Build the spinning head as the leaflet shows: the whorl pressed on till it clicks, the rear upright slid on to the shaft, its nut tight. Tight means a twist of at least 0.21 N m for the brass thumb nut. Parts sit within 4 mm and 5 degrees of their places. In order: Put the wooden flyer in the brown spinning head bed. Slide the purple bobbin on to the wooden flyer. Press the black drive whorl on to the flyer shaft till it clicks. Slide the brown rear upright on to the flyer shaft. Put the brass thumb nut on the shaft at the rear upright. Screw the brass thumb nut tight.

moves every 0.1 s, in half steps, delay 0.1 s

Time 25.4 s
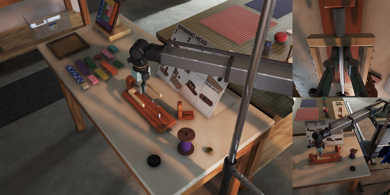C544 R478727499496600500581504558008e504671489

R491500511
R491500513
R493500511
R493498511
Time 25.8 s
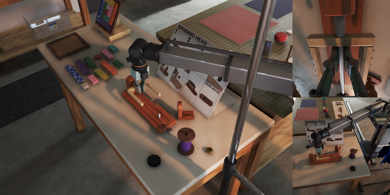C544 R477727500495600500581504558008e502671491

R493498511
R491498511
R491498513
R491498511
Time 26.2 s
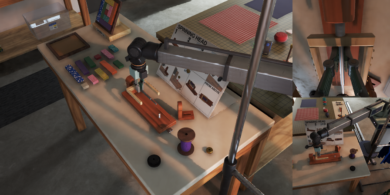C544 R475727502495600500581504558008e501671493

R493498511
R493498511
R493498511
R491498511
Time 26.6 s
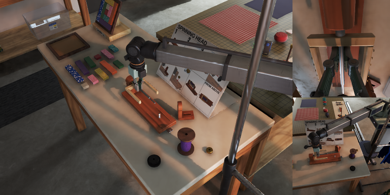C544 R474727504496600500581504558008e500671494

R491498511
R491498513
R493496511
R495496509
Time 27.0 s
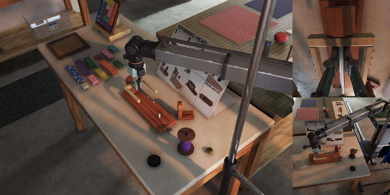C544 R473727506496600500581504558008e498671496

hold
hold
R500500500
hold
hold
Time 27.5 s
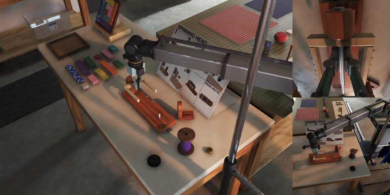C544 R472727506496600499581504558008e498671497

R500498500500500500500
R500500500500500500520
hold
hold
